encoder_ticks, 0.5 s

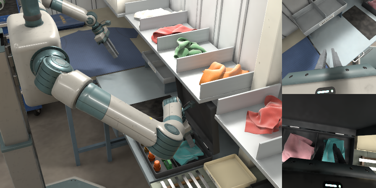R joints 60 42 -91 103 41 -67 72, 626 -218 47, 38 0 -93, 0 -100 0, 34. L joints 87 90 -116 111 86 -33 -12, 499 517 161, 43 -25 -86, -50 -87 0, 22. Torso joints 783. Base. Camera 7 -1286 1191, 28 77 -58, 94 -35 -2
2728,2522,1017,3224,2512,1281,2868,34,3037,3075,733,3306,3024,1669,1914,22,783,0,0,2048

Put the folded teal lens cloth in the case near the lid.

2745,2512,1017,3293,2493,1222,2924,34,3036,3075,732,3306,3023,1670,1914,22,784,0,0,2048
